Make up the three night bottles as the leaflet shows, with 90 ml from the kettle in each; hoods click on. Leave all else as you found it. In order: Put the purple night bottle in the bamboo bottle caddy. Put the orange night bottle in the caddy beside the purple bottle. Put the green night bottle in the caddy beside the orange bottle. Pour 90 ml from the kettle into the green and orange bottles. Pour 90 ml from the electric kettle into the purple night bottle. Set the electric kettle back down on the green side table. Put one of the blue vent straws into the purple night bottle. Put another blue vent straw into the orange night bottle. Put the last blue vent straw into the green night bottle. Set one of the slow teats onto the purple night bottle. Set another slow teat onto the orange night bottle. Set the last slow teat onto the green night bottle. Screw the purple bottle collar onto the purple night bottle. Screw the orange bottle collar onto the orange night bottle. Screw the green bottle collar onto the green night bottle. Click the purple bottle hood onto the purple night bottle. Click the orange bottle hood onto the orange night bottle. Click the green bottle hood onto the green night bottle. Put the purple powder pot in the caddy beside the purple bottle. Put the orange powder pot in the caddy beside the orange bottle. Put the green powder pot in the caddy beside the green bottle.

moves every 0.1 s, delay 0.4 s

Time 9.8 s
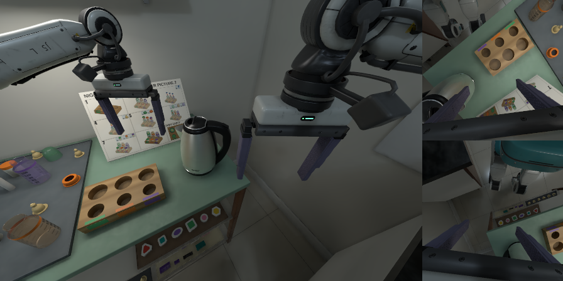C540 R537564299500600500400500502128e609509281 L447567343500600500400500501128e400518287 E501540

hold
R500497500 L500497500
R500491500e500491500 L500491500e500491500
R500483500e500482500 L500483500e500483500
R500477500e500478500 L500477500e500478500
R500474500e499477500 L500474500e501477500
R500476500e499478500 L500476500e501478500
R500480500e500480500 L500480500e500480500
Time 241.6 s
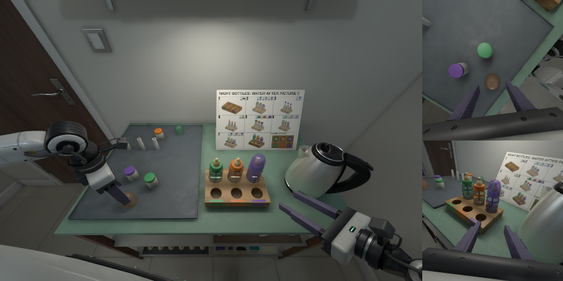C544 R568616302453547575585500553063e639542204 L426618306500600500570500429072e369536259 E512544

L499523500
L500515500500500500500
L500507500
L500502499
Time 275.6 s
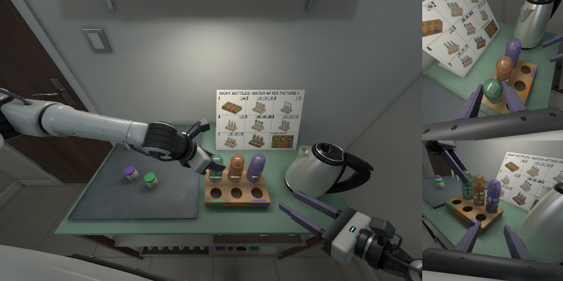C544 R568616302453547575585500553063e639541204 L510604331550579536558500418055e403533304 E512544

L493475495
L489472494
L486478496e487486489
L477487500499498501500e482491485
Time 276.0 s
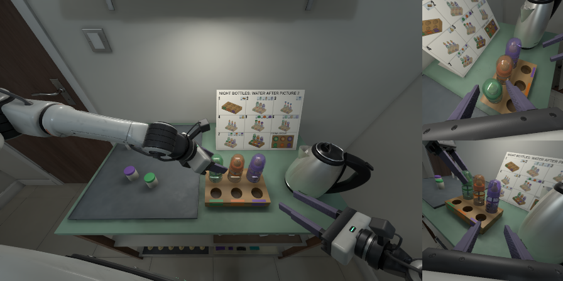C544 R568616302453547575585500553063e639541204 L510604331550579536558500418072e403533304 E512544

L465495502498496502500e475496478
L455501503496493504500
L449504503495490506500
L446508504494487507500
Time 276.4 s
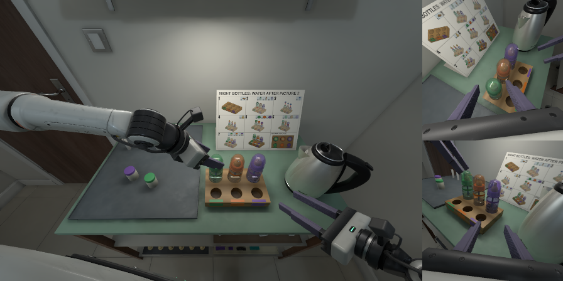C544 R568616302453547575585500553063e639542204 L506594329550579536558500418072e398528299 E512544

L445511504493486507500
L445512504493486507500
L446513504492487507500e486503478
L447515503492486507500e488503480
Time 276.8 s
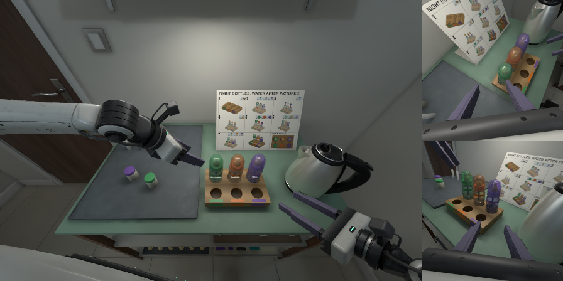C544 R568616302453547575585500553063e639542204 L487593330542583536566500425072e386527288 E512544

L448517503492486506500e489506481
L448519503491486505500e491506482
L448519502491487505500
L452519502492487505500
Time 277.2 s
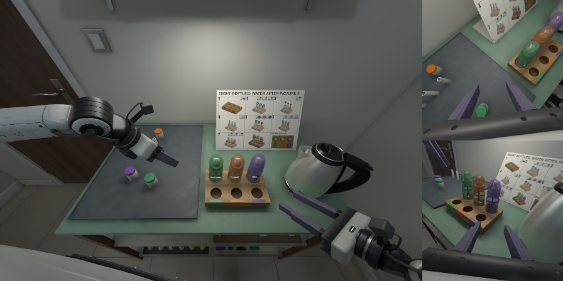C544 R568616302453547575585500553063e639542204 L465598331528590535579499438072e377530277 E512544

L455520502492487504500
L460519502494490503500
L467517502496494502500
L479511501
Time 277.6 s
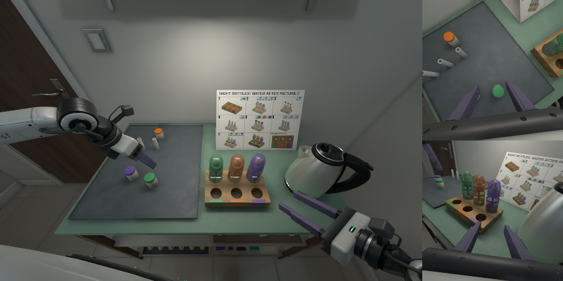C544 R568616302453547575585500553063e639542204 L439607332513596525591499458072e373533268 E512544

L492504501
L499501500500500501500
hold
hold
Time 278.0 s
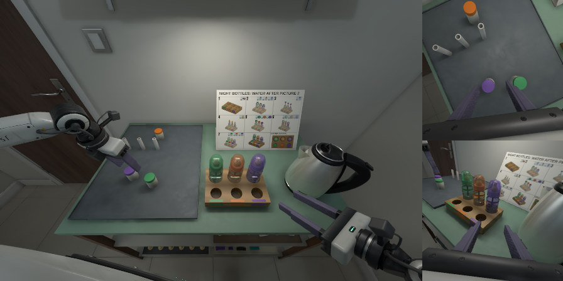C544 R568616302453547575585500553063e639542204 L421615333505598517596499473072e371535264 E512544

hold
hold
hold
hold
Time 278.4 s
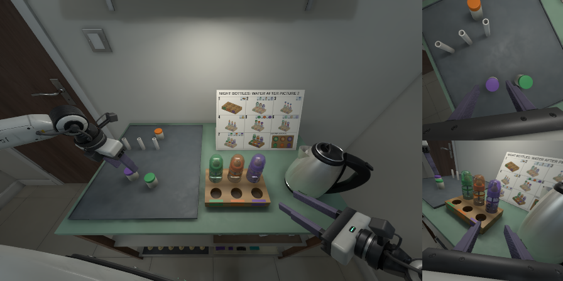C544 R568616302453547575585500553063e639542204 L419616333505598517596500473072e371535263 E512544

hold
hold
L500508501500500500488
L500515502
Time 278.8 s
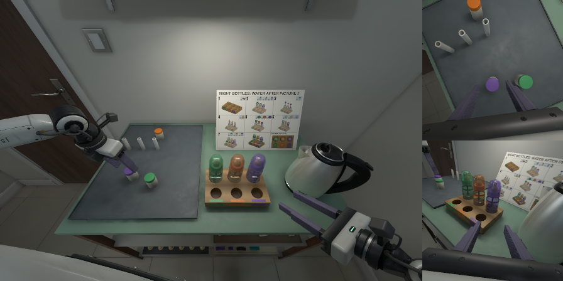C544 R568616302453547575585500553063e639542204 L419616333504599517596500473072e371535263 E512544

L500517502
L500515502
L500513501
L500511501
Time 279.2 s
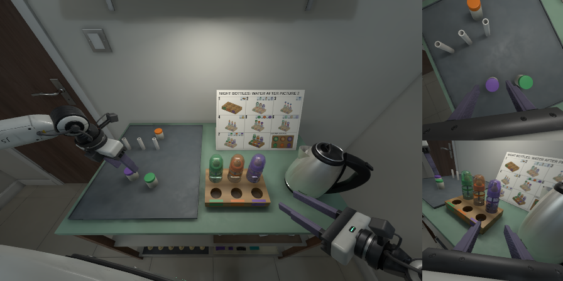C544 R568616302453547575585500553063e639542204 L419618333504599517596500473072e371535264 E512544

hold
L500502500
L500500500
hold
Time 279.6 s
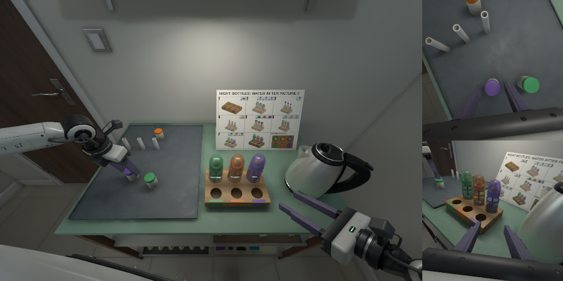C544 R568616302453547575585500553063e639542204 L419624334505599517596500473060e372535266 E512544

hold
hold
hold
hold
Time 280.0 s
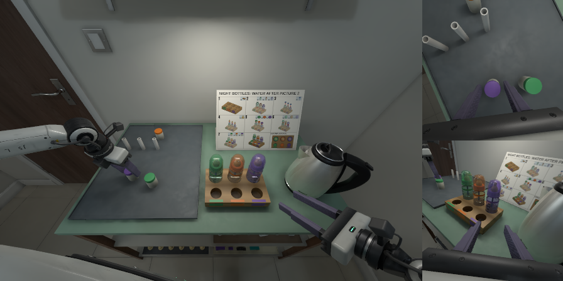C544 R568616302453547575585500553063e639542204 L419626334504599517596500473060e372536267 E512544

hold
hold
hold
hold
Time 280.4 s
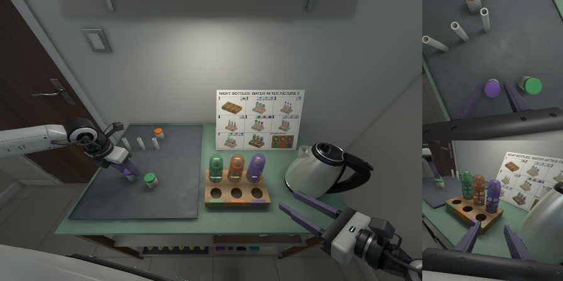C544 R568616302453547575585500553063e639542204 L419626334504599517596500473060e372536267 E512544

hold
hold
L500500500500500500477
hold
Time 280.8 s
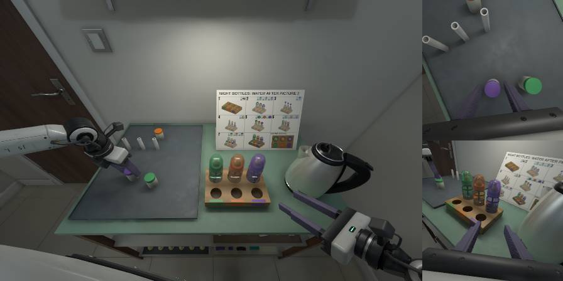C544 R568616302453547575585500553063e639542204 L419626334504598517596500473060e372536267 E512544

hold
hold
hold
hold
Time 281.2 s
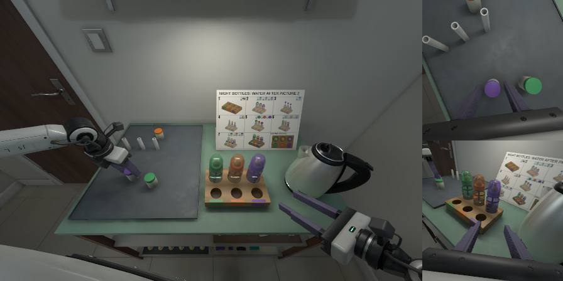C544 R568616302453547575585500553063e639542204 L419626334504598517596500473060e372536267 E512544

hold
hold
L501493500
L502479500
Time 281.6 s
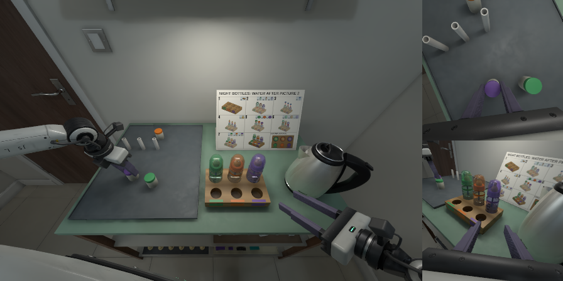C544 R568616302453547575585500553063e639542204 L419626334504598517596500473040e372536267 E512544

L508470498
L517470496
L527472494
L538474490e509489517
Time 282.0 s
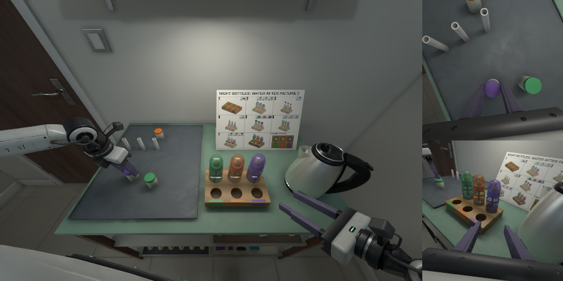C544 R568616302453547575585500553063e639542204 L419625334504599517596500473040e372536266 E512544

L546478488
L549483487
L550489486
L551493486500499499500
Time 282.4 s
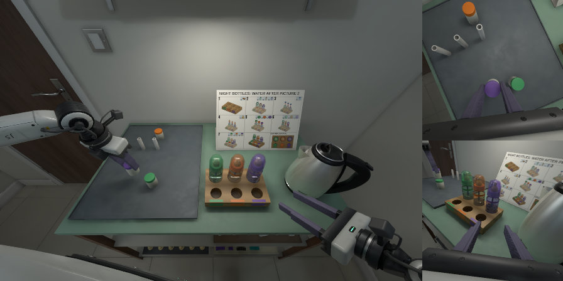C544 R568616302453547575585500553063e639542204 L427612332504598517596500473040e372534267 E512544

L552496486e532485537
L552498486e536486537
L552501486e540491536
L553504487e546494535
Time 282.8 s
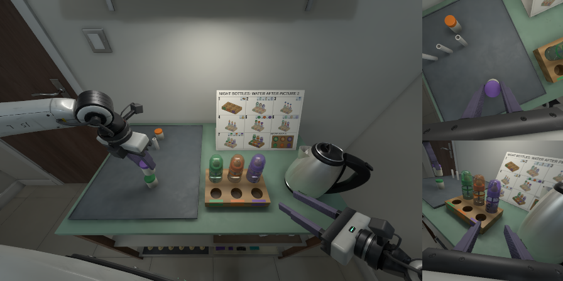C544 R568616302453547575585500553063e639542204 L448604327504598517596501473040e379529280 E512544

L553505489e550496532
L552507489e552498527
L552508490500499500500
L553508491
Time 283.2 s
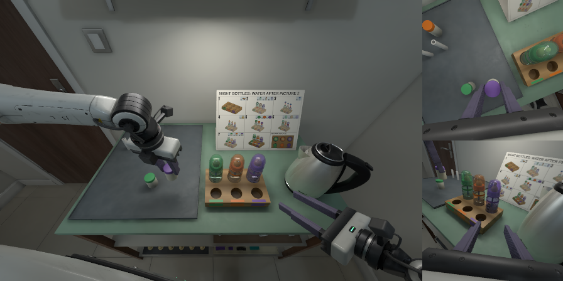C544 R568616302453547575585500553063e639542204 L471603320504598517597501474040e395523297 E512544

L553508493500500499500
L553508495
L553508496500500499500
L553508497
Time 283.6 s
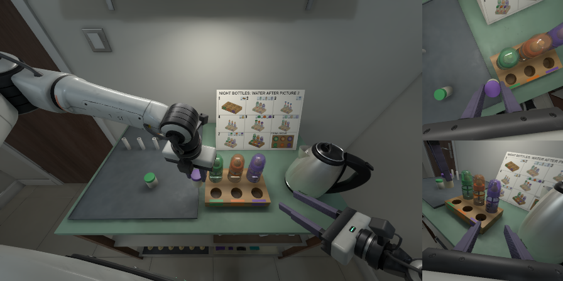C544 R568616302453547575585500553063e639541204 L495606316503598517597501475040e420522310 E512544

L552508499
L550507500e547506493
L545506501
L539507501
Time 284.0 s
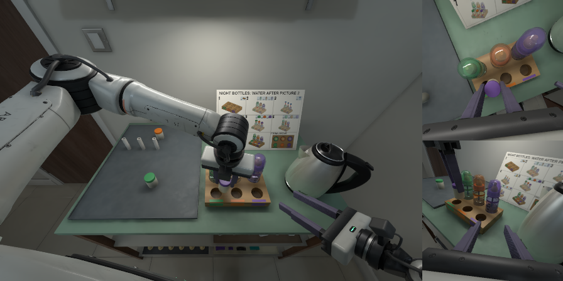C544 R568615302453547575585500553063e639541204 L516609313503599517597501475040e444525314 E512544

L527506501
L511502501
hold
hold
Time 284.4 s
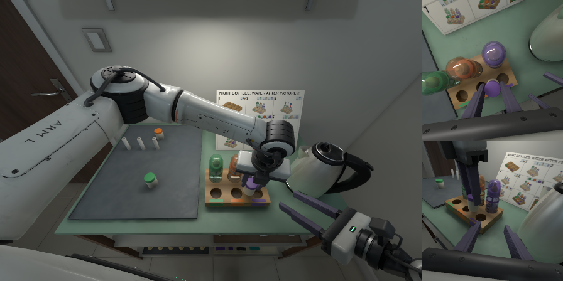C544 R568616302453547575585500553063e639541204 L541613312503599516597501476040e466529312 E512544

L500500501
L500500501
hold
hold
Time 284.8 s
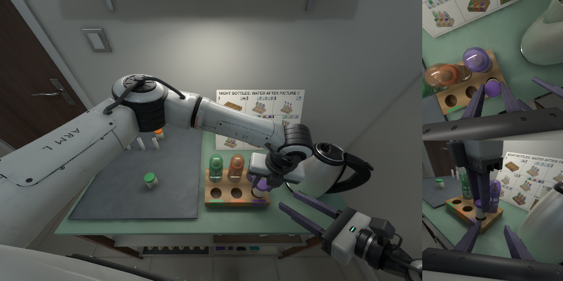C544 R568616302453547575585500553063e639541204 L548615312504599517597501475040e473531310 E512544

hold
hold
hold
L500500500500499500500
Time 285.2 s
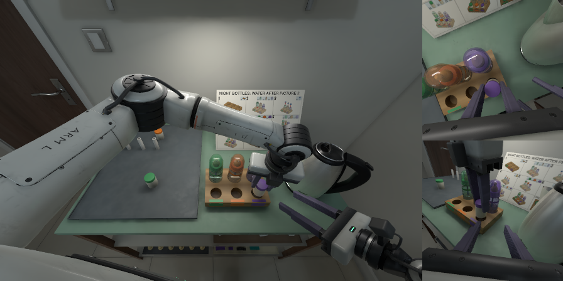C544 R568616302453547575585500553063e639541204 L548615313504598517597500475040e472531310 E512544

hold
hold
L501506500
L501513501
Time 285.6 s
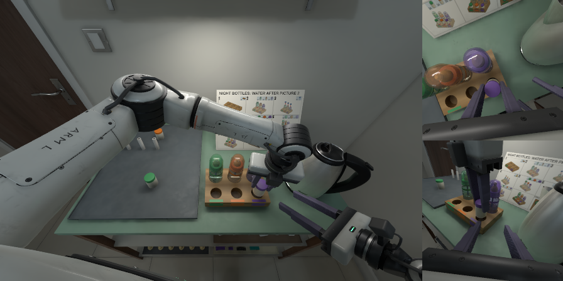C544 R568616302453547575585500553063e639541204 L548615313504598517597500475040e472531310 E512544

L500518500
L500520500
L501517500
L500512500
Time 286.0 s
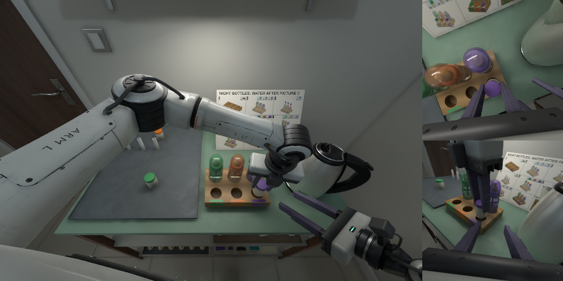C544 R568616302453547575585500553063e639542204 L548616313504598517597500476040e473532310 E512544

L500506500
L500502500
hold
hold
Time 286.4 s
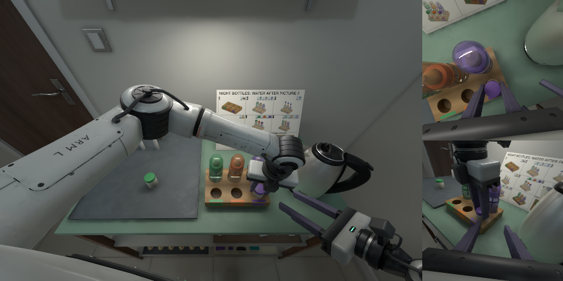C544 R568616302453547575585500553063e639541204 L548623313504599517597500476040e474536309 E512544

hold
hold
hold
hold
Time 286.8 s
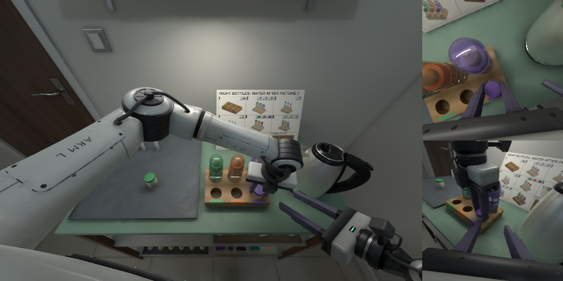C544 R568616302453547575585500553063e639542204 L548625313504598517597500476040e474537309 E512544

hold
hold
hold
hold
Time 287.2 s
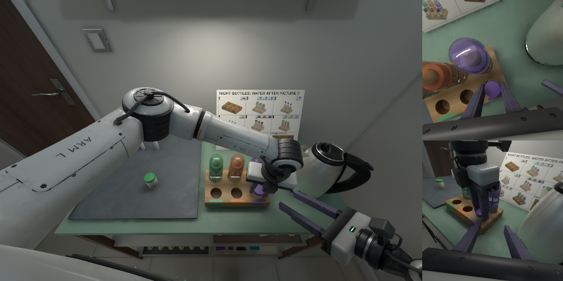C544 R568616302453547575585500553063e639542204 L548625313504598517597500476040e474537309 E512544

hold
hold
hold
L500500500
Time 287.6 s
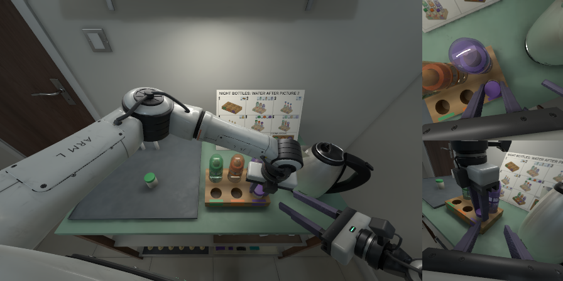C544 R568616302453547575585500553063e639542204 L548625313504598517597500476040e474537309 E512544

hold
hold
hold
L500500500500500500520
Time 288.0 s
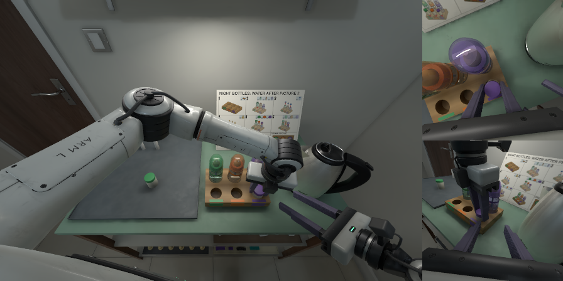C544 R568616302453547575585500553063e639542204 L548625313504598517597500476040e474537309 E512544

hold
hold
hold
hold
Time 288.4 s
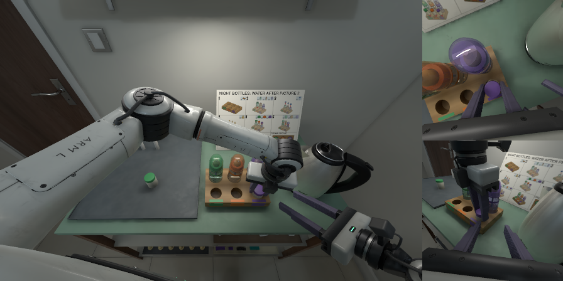C544 R568616302453547575585500553063e639541204 L548625313504598517597500476040e474537309 E512544

hold
L500498500
L499485499
L497470498
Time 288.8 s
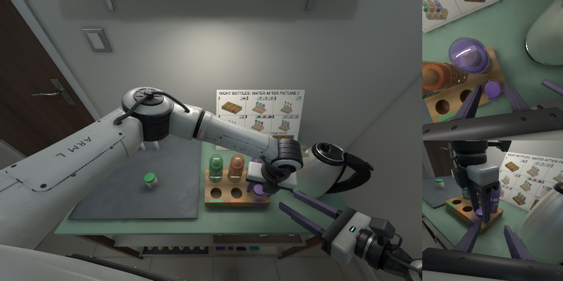C544 R568616302453547575585500553063e639541204 L548625313504598517597500476060e474537309 E512544

L490461498
L482458499501500500500
L473459502
L465462506502500500500
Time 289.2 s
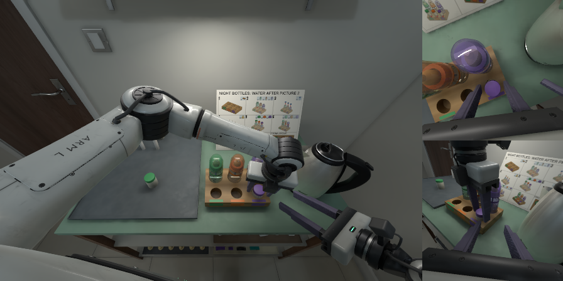C544 R568616302453547575585500553063e639541204 L548622313504598517597500476060e473535309 E512544

L460468511503500499500
L457473515503501499500
L455479520503501500500
L455485523503500500500
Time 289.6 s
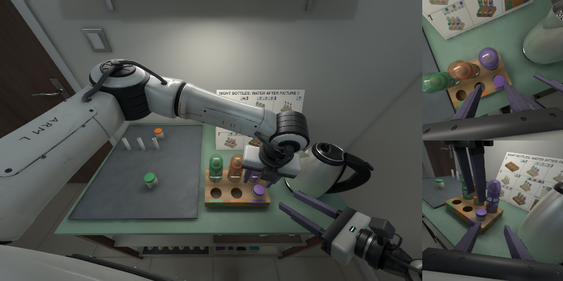C544 R568616302453547575585500553063e639542204 L542606312504598518597500476060e464524312 E512544

L455491526503500500500
L455495529503500500500e453499492
L456500531503500500500e454500489
L457503532504500500500e458505488
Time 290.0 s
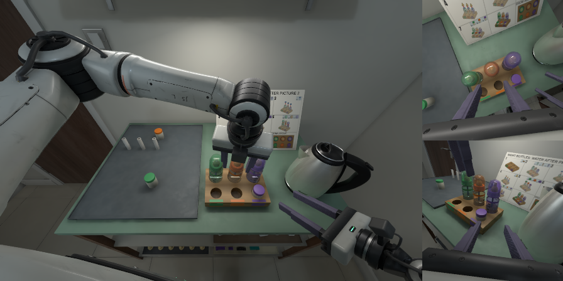C544 R568616302453547575585500553063e639542204 L521591319507597524597499475060e443517313 E512544

L459506534504500500500
L460508534504500499500
L460510535504500499500
L461512535504500500500
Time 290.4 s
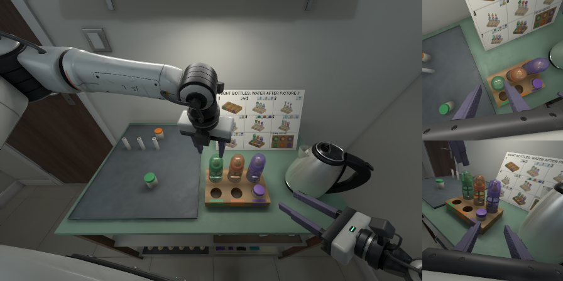C544 R568615302453547575585500553063e639541204 L501589331508596528597499475060e421517309 E512544

L462513536504500500500
L463514536504500499500e479510487
L463515536504500499500e481508487
L463515536504500499500
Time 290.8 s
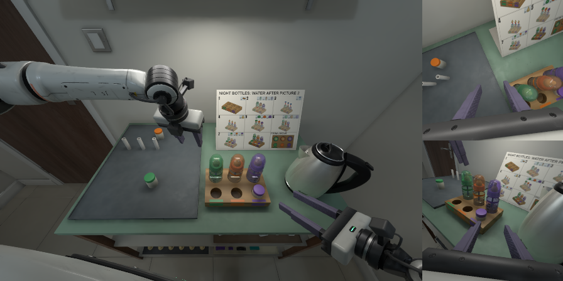C544 R568615302453547575585500553063e639541204 L485591345509594533597499474060e405522303 E512544

L464516535504500499500
L464516535504500499500
L464517535504500499500
L463517535504500499500
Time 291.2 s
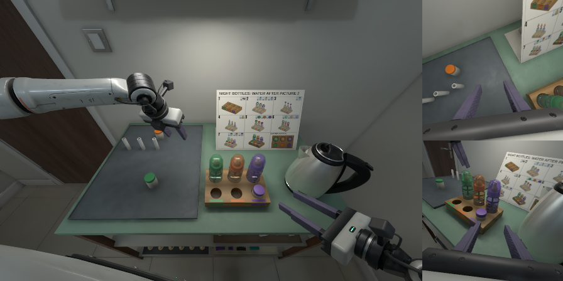C544 R568616302453547575585500553063e639542204 L468598361510592538597500474060e395527297 E512544

L465516533504500499500
L468515531504500499500e502507502
L472514528
L476513523
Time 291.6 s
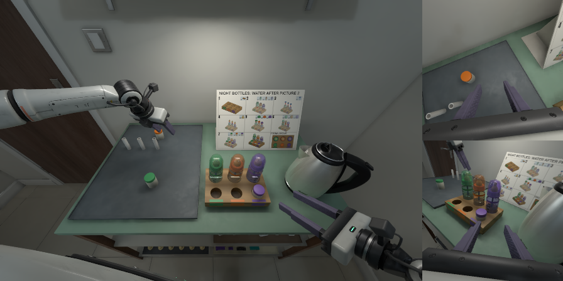C544 R568616302453547575585500553063e639541204 L449606378512589544596500474060e391532294 E512544

L486508513501500500500
L495502504
hold
hold
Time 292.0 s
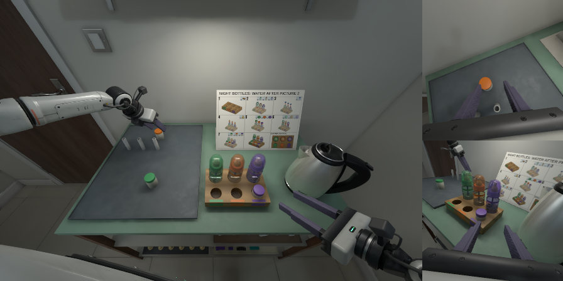C544 R568616302453547575585500553063e639542204 L435613392514587547596499473060e392536295 E512544

hold
hold
hold
hold
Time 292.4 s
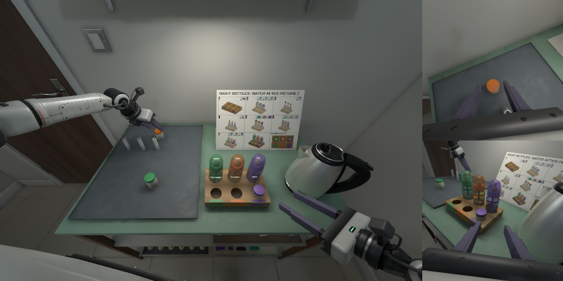C544 R568616302453547575585500553063e639542204 L431615396514587548596500473060e393538296 E512544

hold
hold
L501508502
L502516504
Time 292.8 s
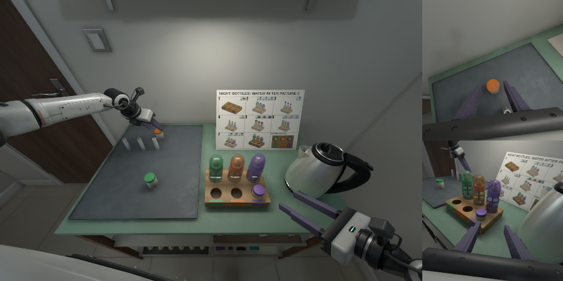C544 R568616302453547575585500553063e639542204 L431615395514587548596500473060e393538296 E512544

L501517504
L500514504
L501513503
L501511502
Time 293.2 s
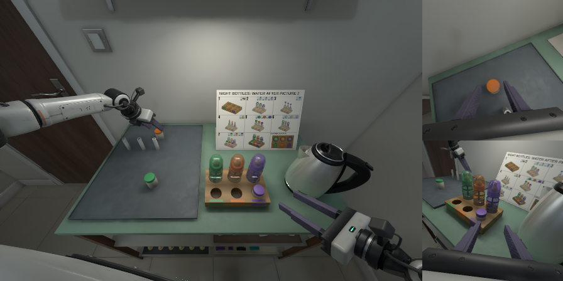C544 R568616302453547575585500553063e639542204 L431616396514587548596500473060e394538297 E512544

L500506501
hold
L500500500
hold
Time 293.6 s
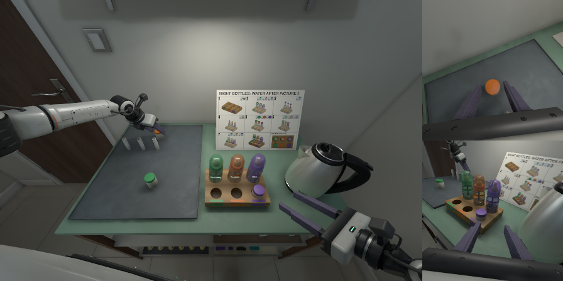C544 R568616302453547575585500553063e639542204 L431623397514587548596500473060e397541299 E512544

hold
hold
hold
hold
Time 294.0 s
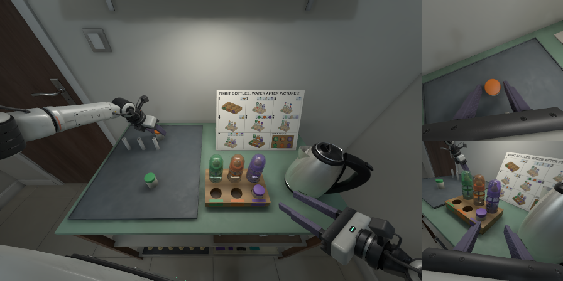C544 R568616302453547575585500553063e639542204 L431625398514587548596500473060e397542299 E512544

hold
hold
hold
hold
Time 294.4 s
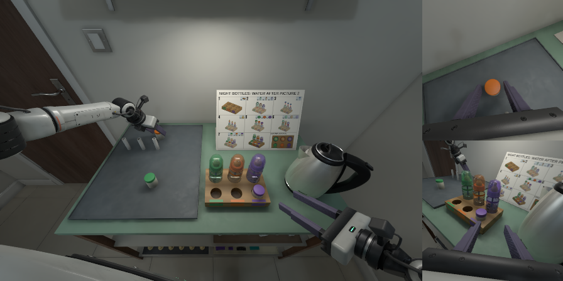C544 R568616302453547575585500553063e639542204 L431625398514587548596500473060e397542299 E512544

hold
L500500500500500500477
hold
hold
